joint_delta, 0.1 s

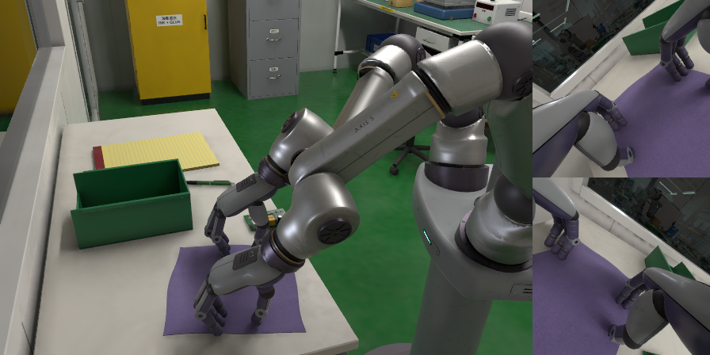R joints -51 69 68 -58 41 80, 544 282 16, 0 3 -100, 99 17 0, 37, tips 16 24 137, 25 78 138, 6 77 137, -14 79 134. L joints 20 23 103 -6 13 -21, 525 452 17, 1 -3 -100, -100 0 -1, 38, tips 17 -24 137, 25 -78 138, 6 -79 137, -14 -79 134. Camera 444 987 568, 6 -87 -49, -100 -7 0

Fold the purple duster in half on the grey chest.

R501503503495498506501t501500500i500500500m500501501r500500500 L501505497501498499501t500500500i500500500m500500500r500500500
